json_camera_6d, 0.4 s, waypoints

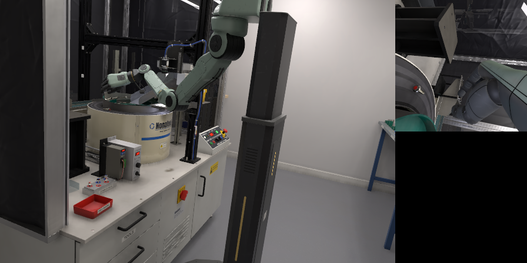R -529 -233 1768, -70 37 61, -66 -1 -75, 11, tips 20 35 149, 21 78 150, 8 52 89, -13 49 79. Base. Camera 638, 10 -97 -23
{"arm": {"position": [-0.529, -0.233, 1.768], "rotation": [0.275, 0.928, -0.252, -0.661, -0.008, -0.750], "gripper": 0.011, "thumb": [0.020, 0.035, 0.149], "index": [0.021, 0.078, 0.150], "middle": [0.008, 0.052, 0.089], "ring": [-0.013, 0.049, 0.079]}, "base": [0.000, 0.000, 0.000]}

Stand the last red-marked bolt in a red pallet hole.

{"arm": {"position": [-0.510, -0.187, 1.763], "rotation": [0.242, 0.967, -0.073, -0.540, 0.072, -0.839], "gripper": 0.011, "thumb": [0.020, 0.035, 0.149], "index": [0.021, 0.078, 0.150], "middle": [0.008, 0.052, 0.090], "ring": [-0.013, 0.048, 0.079]}, "base": [0.000, 0.000, 0.000]}
